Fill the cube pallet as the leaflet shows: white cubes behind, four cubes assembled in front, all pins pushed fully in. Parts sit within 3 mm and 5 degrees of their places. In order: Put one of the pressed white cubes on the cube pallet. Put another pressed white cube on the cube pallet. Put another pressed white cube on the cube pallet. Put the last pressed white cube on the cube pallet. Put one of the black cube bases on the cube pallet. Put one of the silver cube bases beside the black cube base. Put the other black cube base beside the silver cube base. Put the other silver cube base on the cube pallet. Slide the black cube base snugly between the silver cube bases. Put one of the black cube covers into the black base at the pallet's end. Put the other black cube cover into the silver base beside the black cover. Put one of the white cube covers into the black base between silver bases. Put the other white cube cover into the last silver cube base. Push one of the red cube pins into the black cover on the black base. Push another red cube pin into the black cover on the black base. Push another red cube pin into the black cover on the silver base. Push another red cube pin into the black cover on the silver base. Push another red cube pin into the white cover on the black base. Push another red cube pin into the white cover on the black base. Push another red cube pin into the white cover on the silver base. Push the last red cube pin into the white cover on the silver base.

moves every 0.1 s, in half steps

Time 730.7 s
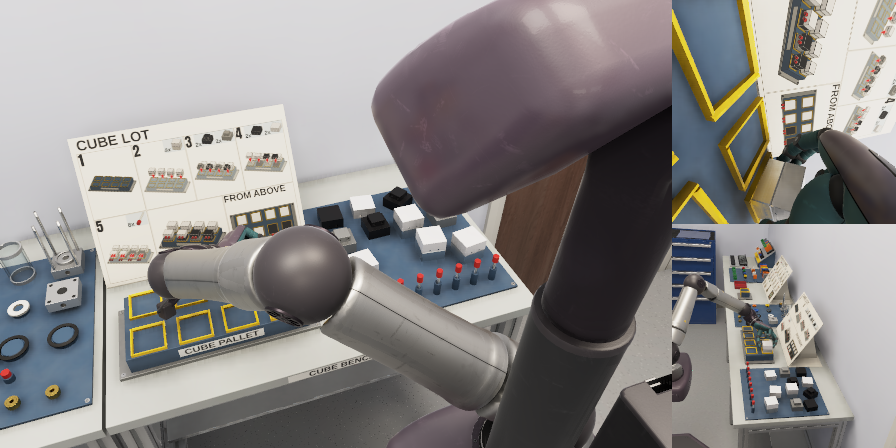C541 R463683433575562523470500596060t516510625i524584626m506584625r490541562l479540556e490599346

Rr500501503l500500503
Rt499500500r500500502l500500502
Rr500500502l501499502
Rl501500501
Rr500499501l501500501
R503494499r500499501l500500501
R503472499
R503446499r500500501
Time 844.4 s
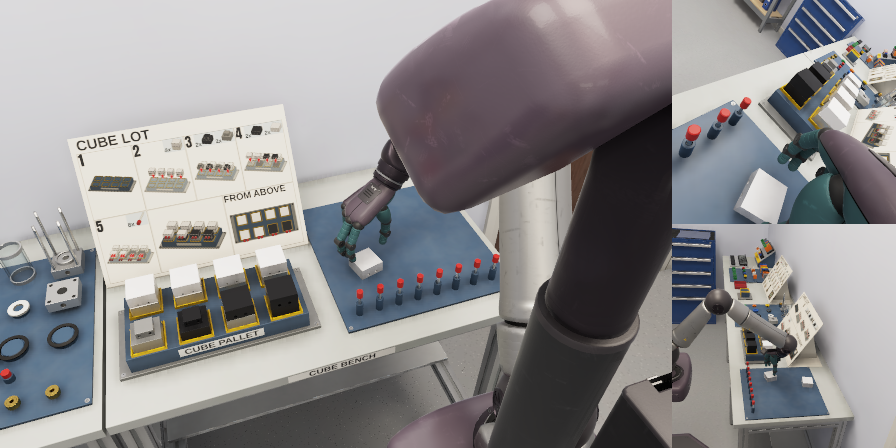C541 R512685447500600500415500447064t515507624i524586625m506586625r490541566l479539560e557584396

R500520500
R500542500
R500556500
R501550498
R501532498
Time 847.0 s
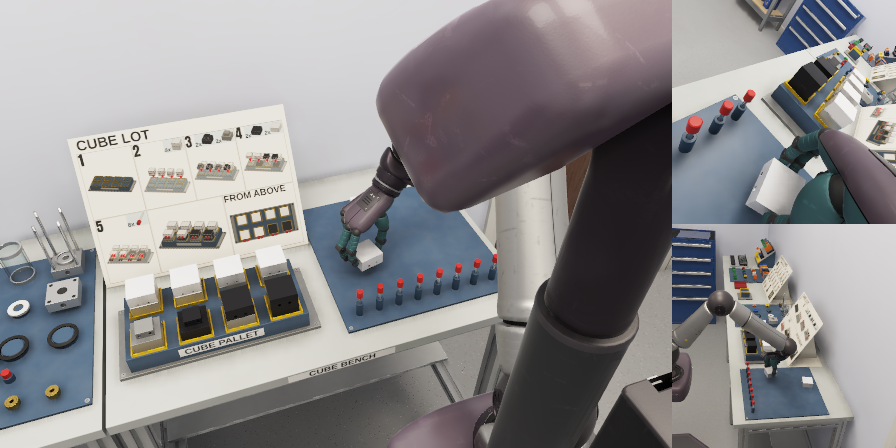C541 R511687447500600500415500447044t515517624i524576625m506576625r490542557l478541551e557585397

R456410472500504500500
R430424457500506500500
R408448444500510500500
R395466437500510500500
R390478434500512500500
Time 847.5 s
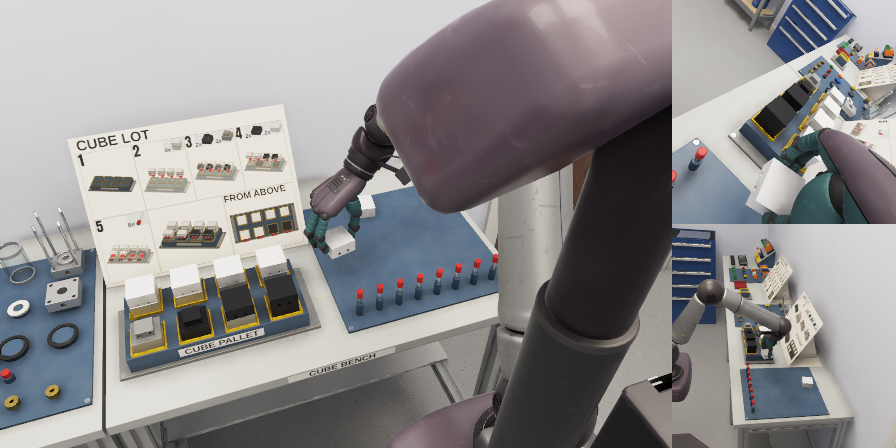C541 R495671438500600500413501451044t515517624i524576625m506576625r490542556l478541551e552577386

R388482430499512502500
R390482431499512502500
R389482431499512502500e460490470
R388482433500512500500
R388482433502512501500
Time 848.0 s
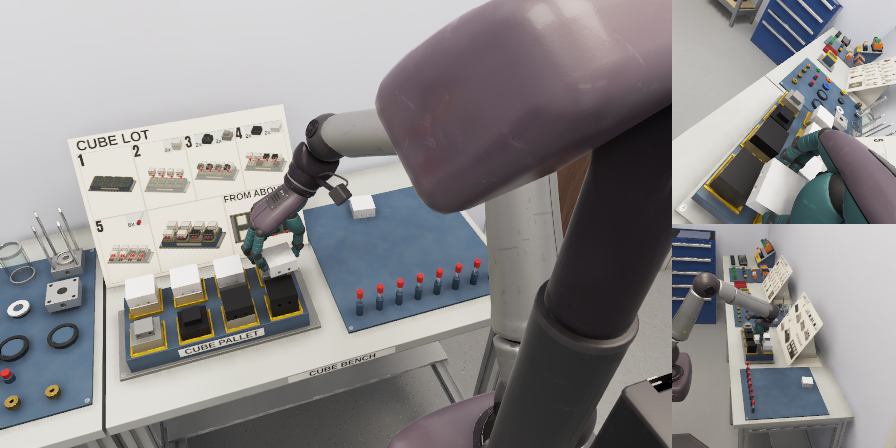C541 R471668424500600499409500459044t515517624i524576625m506576625r490542556l478541551e544575379

R388482433502512501500
R388482433502512501500
R393482433499510502500
R398488436499510502500
R416504449501508503500
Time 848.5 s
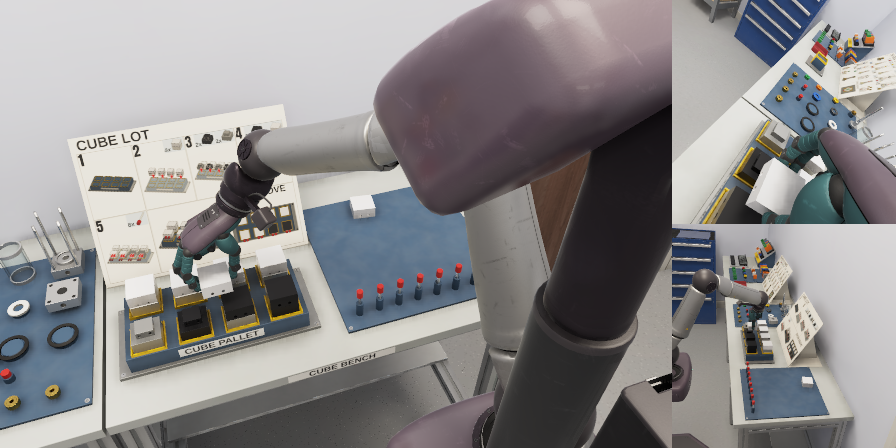C541 R445665409501600499405500467044t515517624i524576625m506576625r490542556l478541551e534576375

R437524461502506501500
R463540476
R482544487
R497532494
R502514497
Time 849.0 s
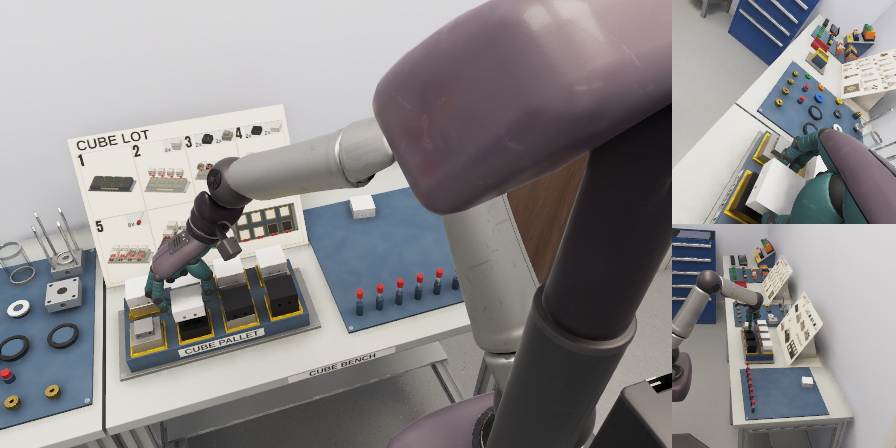C541 R434672403501600500404501471044t515517624i524576625m506576625r490542556l478541551e527579377

hold
hold
R503504499
R504510500
R504516500t502531492r500501499
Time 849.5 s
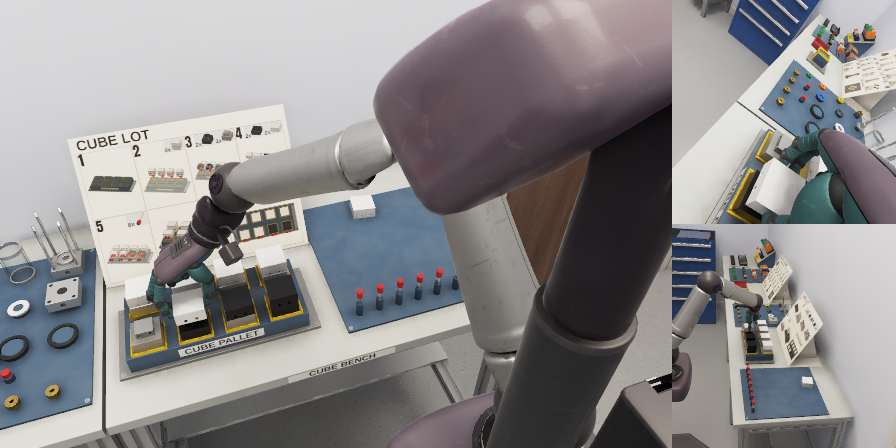C541 R434674402500600500404500471044t515517624i524576625m506576625r490542556l478541551e527579377

R504520500
R503524499
R503524499t501524495i499488498m500488497
R503516499t500508499i500496499m500496499
Rt500499500i500501500m500501500
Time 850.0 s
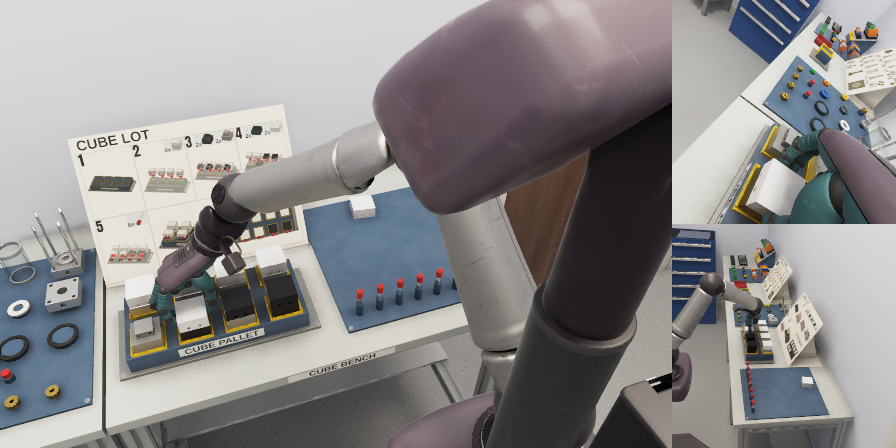C541 R434679403500600500404500471046t514516624i524577625m506577625r490543556l478541551e526581379

Rt500497500i500503500m500503500
Rt501496500i500505500m500505500
Rt501492500i500508500m500508500r500498504l500500503
Rt501495500i500504500m500504500r500499504l500499503
Rt500498500m500501500r500498507l501498506
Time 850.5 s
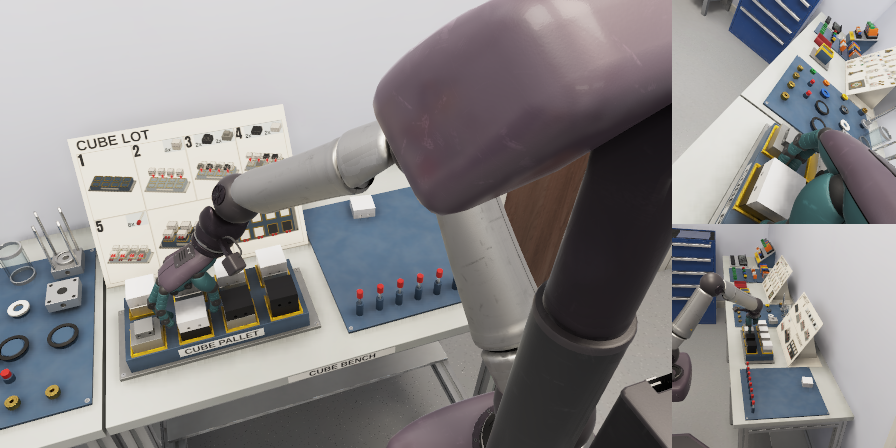C541 R434679403500600500404500471061t515509624i524584625m506584625r490541560l478541554e526581379

Rt500501500l500499503
Rr500499505l500500503
Rr500500502l500500502
Rr500500502
Rl501500501
Rl501500501
R503496499
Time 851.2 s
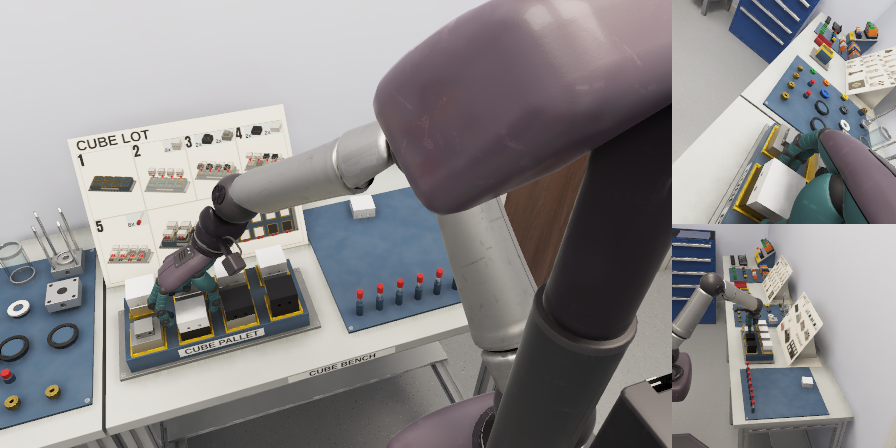C541 R434679403500600500404500471059t515510624i524584625m506584625r490540566l479540559e526581379

R503474499
R505450503
R518434517
R535434536e525482485
R555458560500502500500e528488500
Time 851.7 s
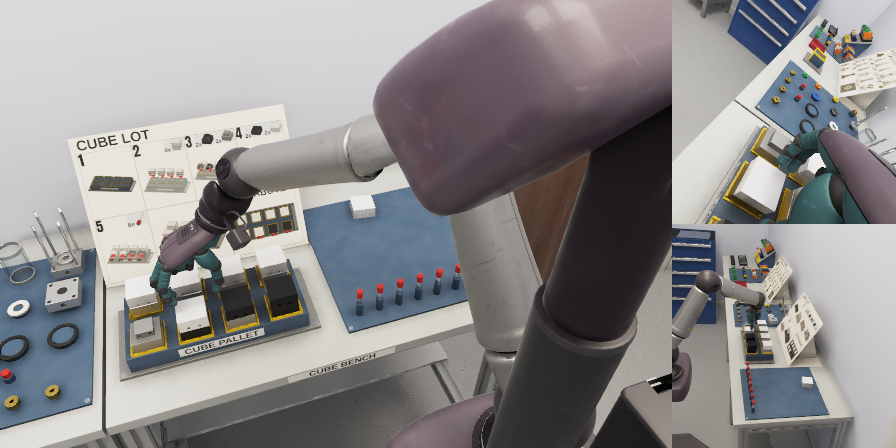C541 R438668407500600500404500471059t515510624i524584625m506584625r490540566l479540559e530578377

R569484577500504500500m500501500e529496514
R582504594498506499500e531504530
R590512603t500499500i500501500e532510537
R596514609500504500500e532514541
R598514610500506500500e531516543
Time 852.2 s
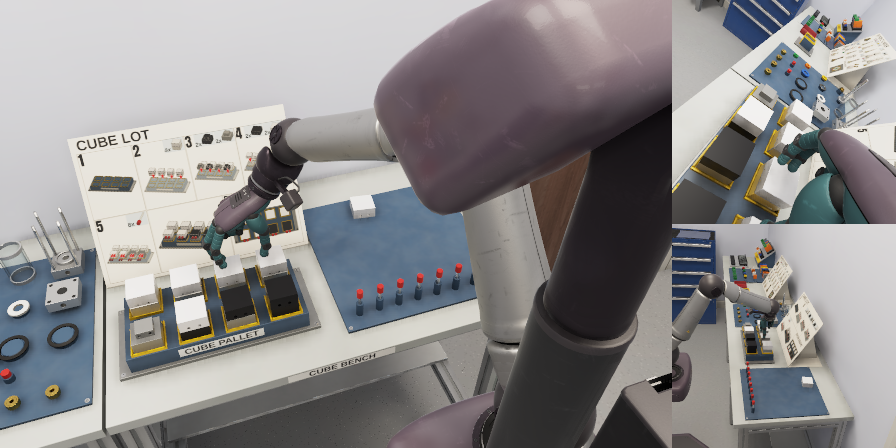C541 R457669429500600500403500474060t515509624i524584625m506585625r490540566l479540559e537578382

R598514610e531520546
R598514610500506500500t500499500m500501500e529526549
R597514612e528530551
R597514612500506500500i500501500e527536553
R598514610500506500500e527540557
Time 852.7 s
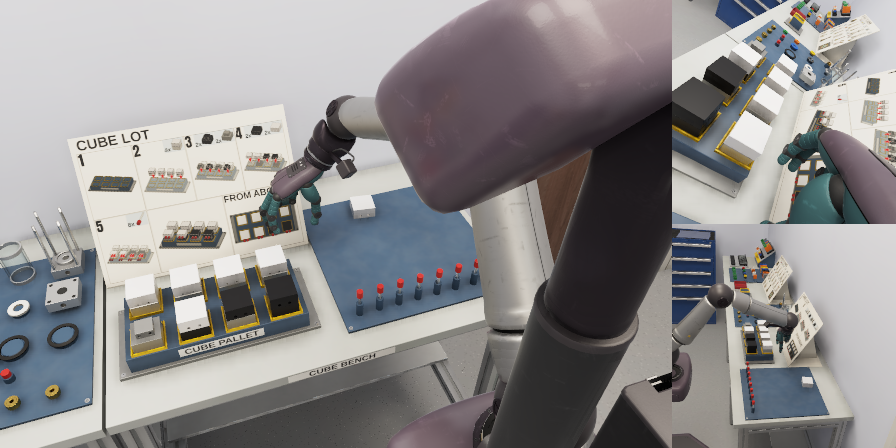C541 R479673455500600499402500478062t515509624i524585625m506585625r490540566l479540559e544584394

R598514610500506500500t500499500i500501500m500501500e527546557
R598514610
R598514610502504501500t500499500i500501500
R595514608502506501500
R592514604500506500500
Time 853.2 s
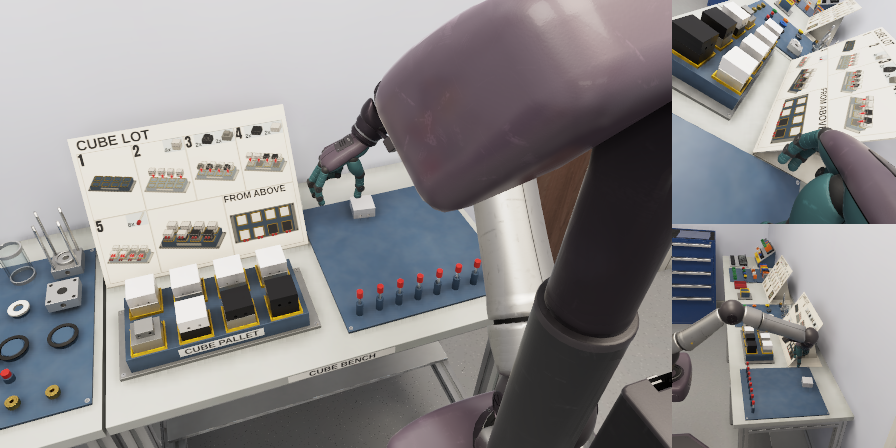C541 R500676480500600500402500482063t515508625i524586625m506586625r490540566l479540559e551597407

R580518590500504500500
R565524572500504500500
R543534546
R524540523
R509532508
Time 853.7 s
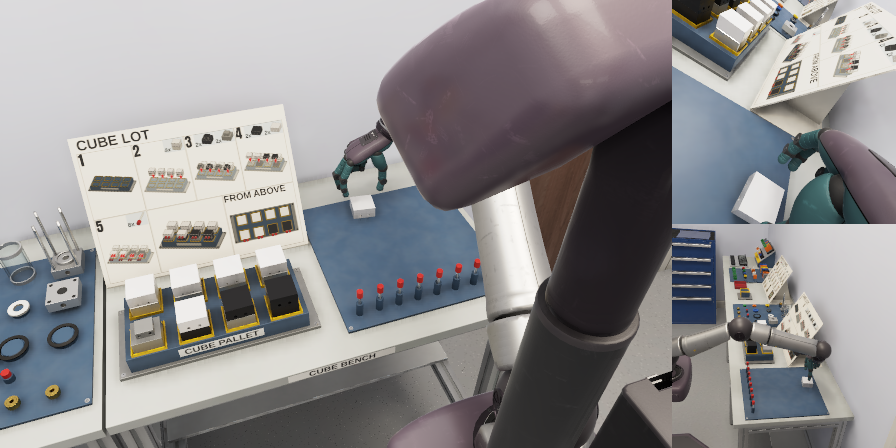C541 R512683493500600499401499484063t515508624i524586625m506586625r490540566l479540559e555611417

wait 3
R501498498
hold
hold
R501520498
R499542497503500499500
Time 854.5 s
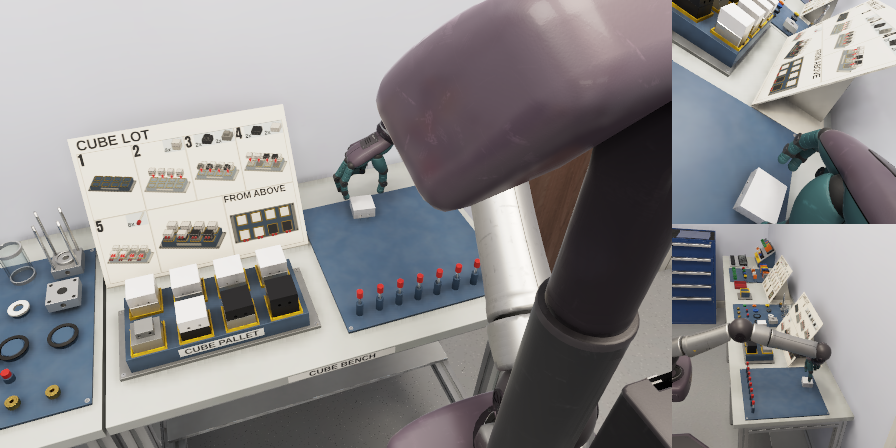C541 R512685494500600499401500484063t515508624i524586625m506586625r490540566l479540559e555613418

R499554497
R500546500
R500530500
R501514498
hold
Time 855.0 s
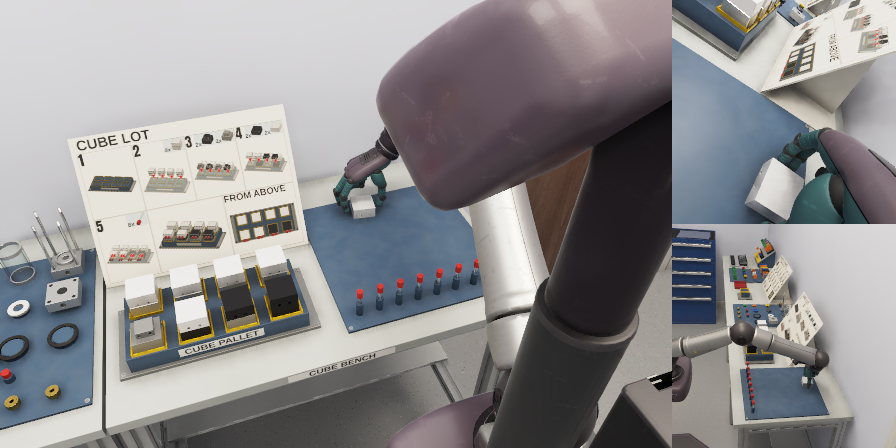C541 R512695494500600500401500484063t515508624i524586625m506586625r490540566l479540559e555616419

Rt500506500i500494500m500494500
Rt500512500i500488500m500488500
Ri500488500m500488500
Rt500500499i500499500m500499500
Rt500508499i499498500m500498499r500500499
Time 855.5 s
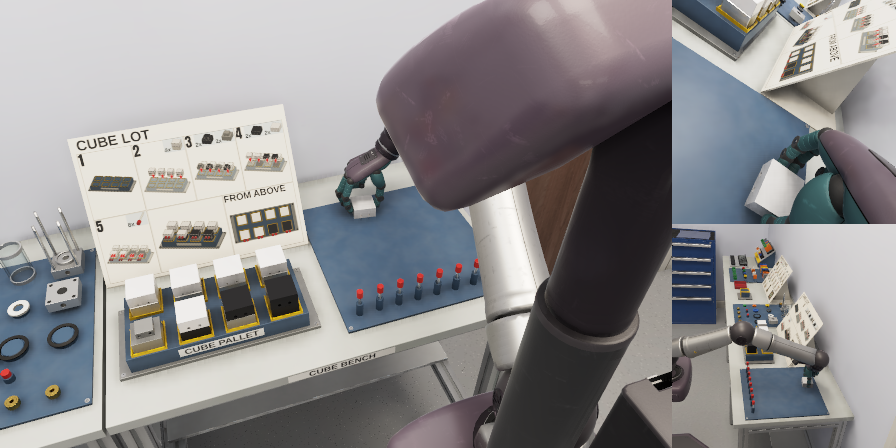C541 R512695494500600500401500484048t515514625i524577626m506577626r490540566l479540559e555616419

Rt501521496i499493498m500493497r500500497l500500498
Rt502531493i499485497m500487496
Rm500487496r500500497l501500497
Rt503531492i499483497m499484496r500500497
Rm499483496r500500497l501501498
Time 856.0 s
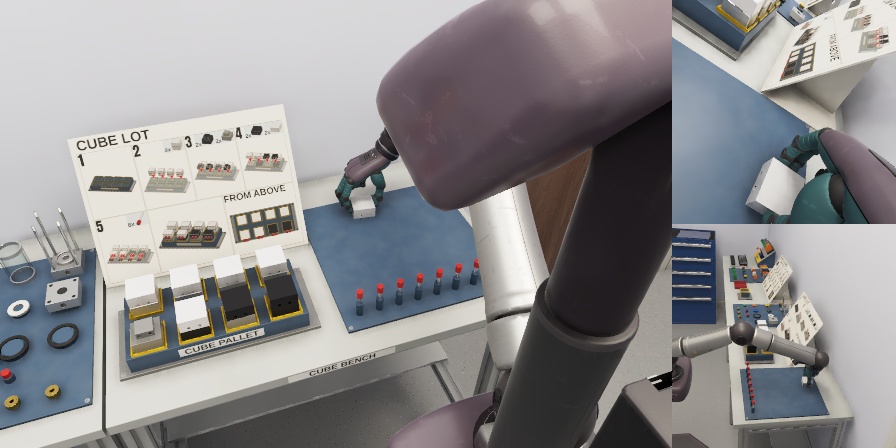C541 R512695494500600500401500484044t515518624i524577625m507577625r490540563l479540556e555616419

Ri498483497r500500497l500500498
Rm499484496r500500497l500500498
hold
Rr500501498l500501498
R501494498
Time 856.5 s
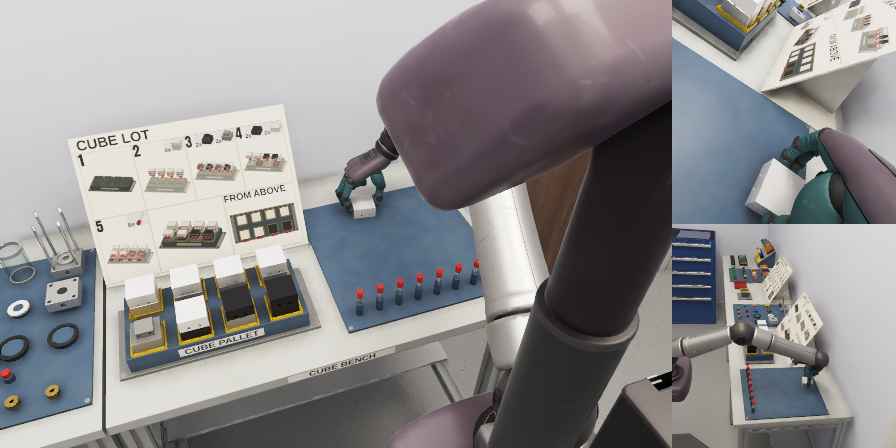C541 R512695494500600500401500484044t515517624i523576625m506576625r490540558l479541552e555616419

R501470498
R499442497r500501499l500501499
R494416490
R484406479
R463412460t503532491r499501499e479440465
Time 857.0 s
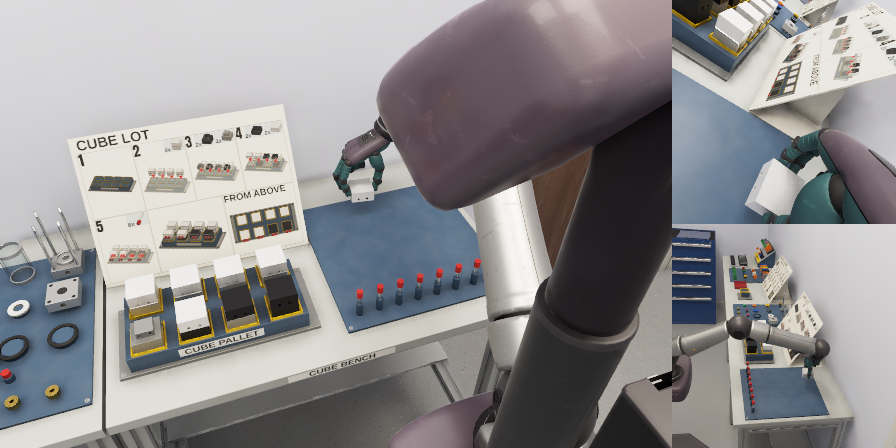C541 R510680492500600501401500484044t515517624i523576625m506576625r490541557l478542551e555609416

R443428439498498499500
R423452421498496499500
R415470411500494500500
R409482406
R409486406500496500500
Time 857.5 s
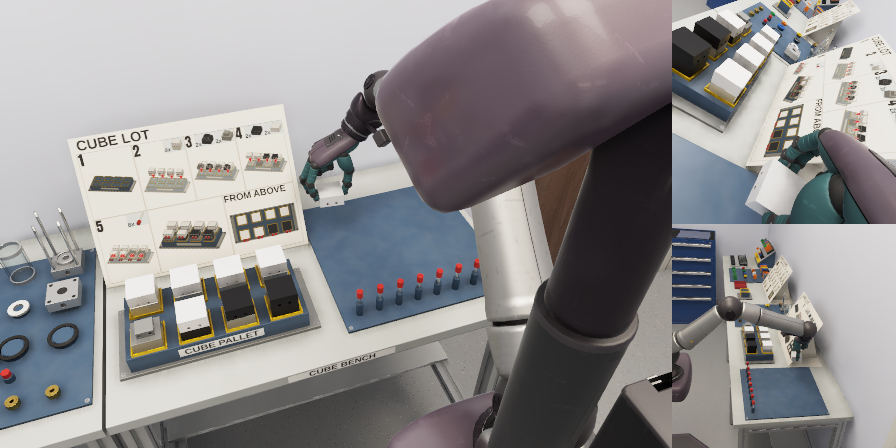C541 R491671473500600500402500482044t515517624i523576625m506576625r490542556l478542551e548594405

R409488406500496500500
R409488406499494502500
R409488406
R409488406500496500500
R409488406500496500500
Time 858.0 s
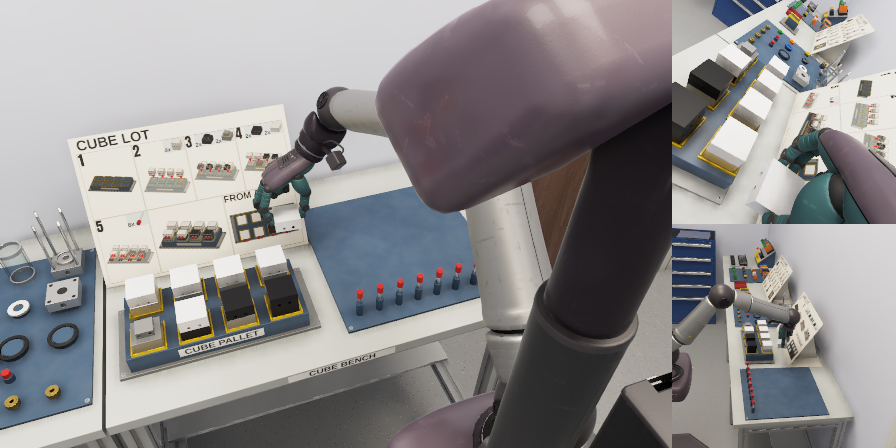C541 R470669452500600500402500478044t515517624i523576625m506576625r490542556l478542551e542585394

R410488404500494500500
R410488404e463482460
R409486406500496500500e460486461
R409486406499496502500e461490464
R411486407499496502500
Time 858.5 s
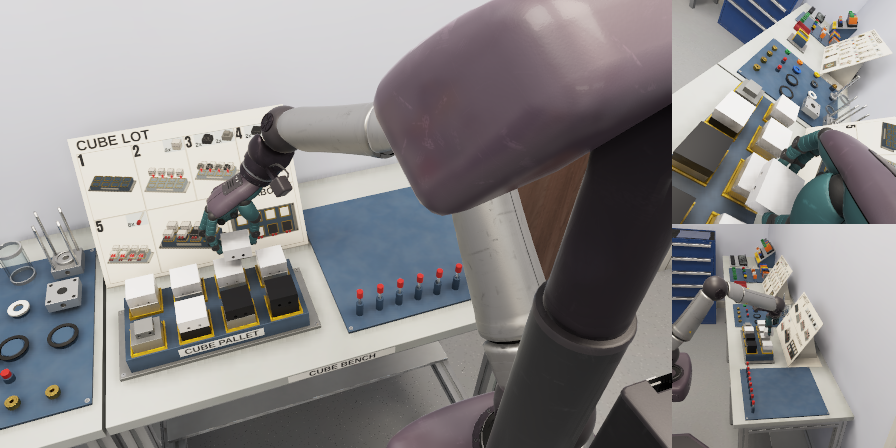C541 R449666431500600500403500475044t515517624i523576625m506576625r490542556l478542551e534581385

R411488407499496502500
R411488407500494500500
R411488407
R411488407502496501500
R412490408502496501500
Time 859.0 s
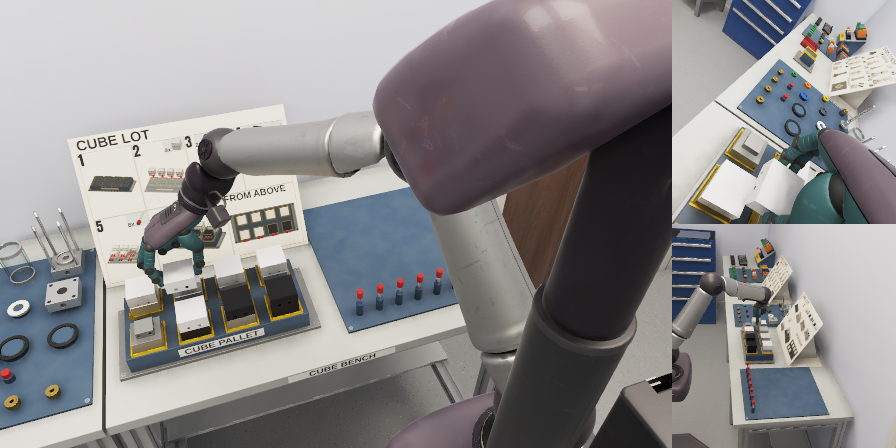C541 R428664410501600500404501471044t515517624i523576625m506576625r490542556l478542551e525581378

R418494413
R433508429499496502500
R452526447
R472542468
R487544483
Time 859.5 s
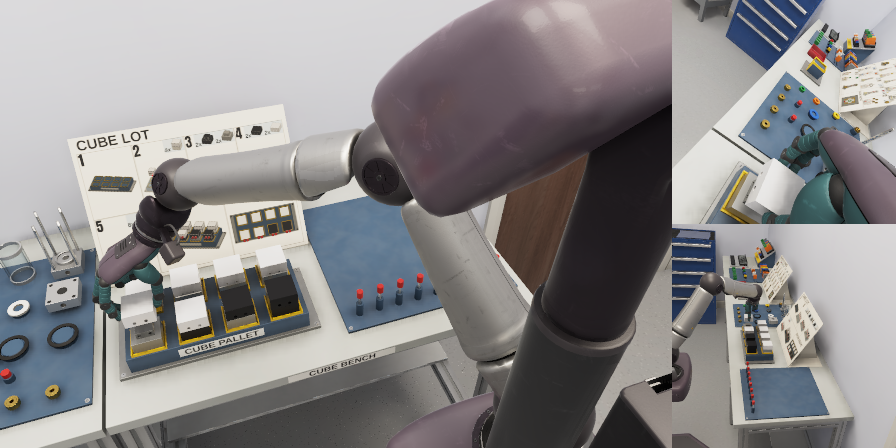C541 R415669397500600500405500469044t515517624i523576625m506576625r490542556l478542551e516585375

R497532494
hold
hold
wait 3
R504504498503498499500
R504510498
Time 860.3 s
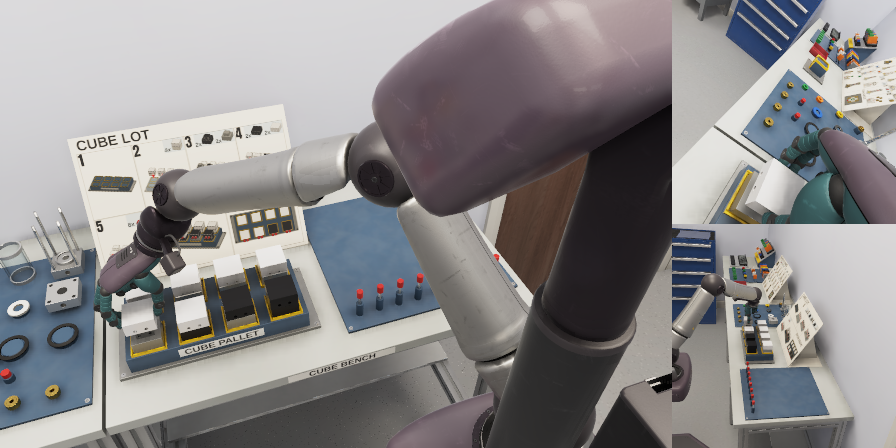C541 R415673397500600500405500469044t515517624i523576625m506576625r490542556l478542551e515586376

R504516498
R503518499
R503522499
R503524499t501524495i499488498m500488497r500501500
R503518499t500508499i500496500m500496499
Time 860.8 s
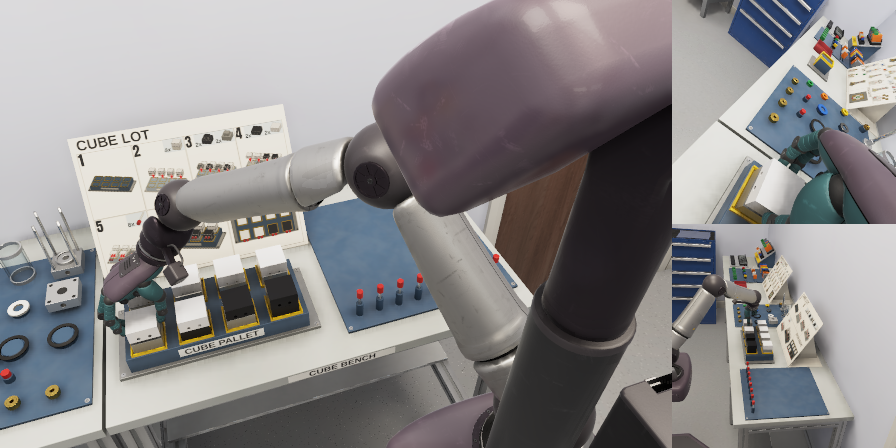C541 R415678397500600501405501468044t515517624i523576625m506576625r490542556l478542551e514588378

Rt500499500i500501500m500501500r500499500
Rt500497500i500503500m500503500r500499500
Rt500496500i500505500m500505500
Rt500493500i500508500m500508500r500499504l501498502
Rt500495500i500504500m500504500l500499503
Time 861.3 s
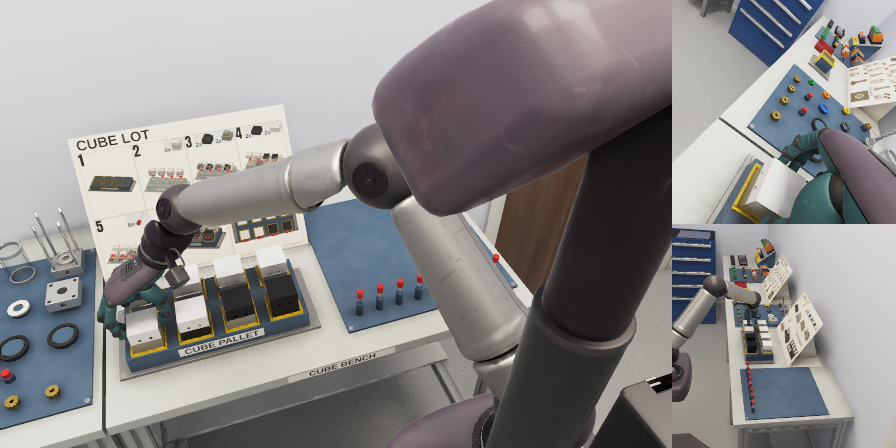C541 R415679397500600501405501468053t515513625i524581626m506581625r490541557l478542551e513588378

Rt500498500r500501505l500498506
Rr500500505
Rt500501500l500500503
Rr500499503l501500502
Rr500500502
hold
